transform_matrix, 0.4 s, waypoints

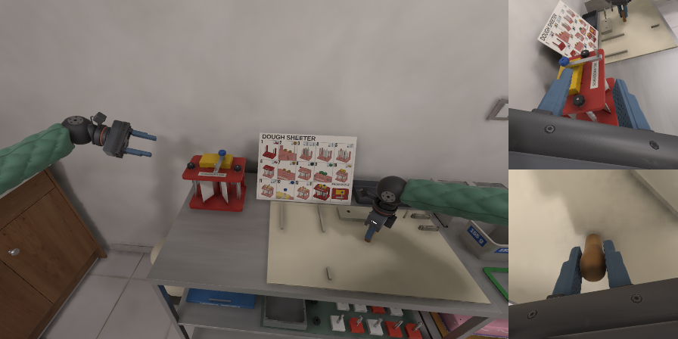R 558 -536 909, 0 0 -100, 53 -85 0, 26. L 843 195 1196, -11 -94 -31, -79 27 -54, 50. Base. Camera 149 -20 1560, 79 -16 -59, -20 -98 0
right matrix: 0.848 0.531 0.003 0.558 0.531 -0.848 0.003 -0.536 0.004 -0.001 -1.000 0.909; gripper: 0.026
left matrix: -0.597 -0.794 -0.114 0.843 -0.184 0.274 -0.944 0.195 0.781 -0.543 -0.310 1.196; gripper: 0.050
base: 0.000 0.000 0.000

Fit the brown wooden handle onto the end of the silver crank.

right matrix: 0.826 0.564 0.003 0.570 0.564 -0.826 0.005 -0.507 0.006 -0.003 -1.000 0.978; gripper: 0.000
left matrix: -0.598 -0.794 -0.113 0.842 -0.183 0.272 -0.945 0.196 0.781 -0.544 -0.308 1.196
